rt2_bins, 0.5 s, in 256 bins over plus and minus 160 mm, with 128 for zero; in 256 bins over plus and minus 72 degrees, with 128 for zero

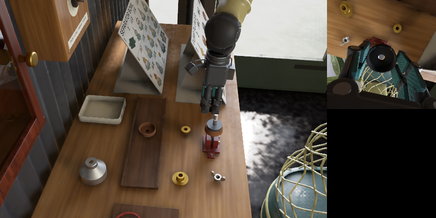R 662 92 967, 2 0 -100, -8 -100 0, 54. Base. Camera 801 801 1585, 0 -74 -68, -100 -1 1

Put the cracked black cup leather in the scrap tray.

0 218 90 124 128 121 128 148 128 128 128
